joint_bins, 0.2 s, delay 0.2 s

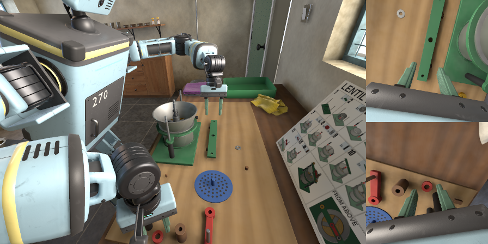R joints 128 71 -123 115 -95 70 -77, 418 -384 852, -1 0 -100, -87 -50 0, 43. L joints 116 33 -101 93 -81 67 147, 532 109 903, 0 -26 -97, -100 0 -1, 48. Torso joints 423. Base. Camera 555 -554 1265, -21 83 -52, 98 20 -9

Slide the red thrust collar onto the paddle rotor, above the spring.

130 128 127 128 129 128 128 100 129 128 128 128 128 128 128 111 127 128 128 128
